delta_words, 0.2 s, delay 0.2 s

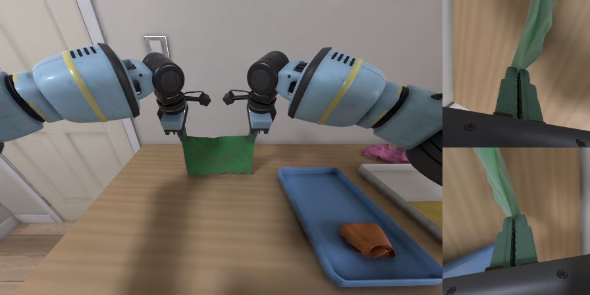R 102 227 433, 0 93 37, 0 -37 93, 2. L -125 229 432, 0 93 37, -1 37 -93, 2. Base. Head 0 32. Camera 1173, 0 53 85, 100 0 0

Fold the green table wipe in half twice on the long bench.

R left 1 down 25 near 31 close 1 L down 25 near 30 close 2 B500500500
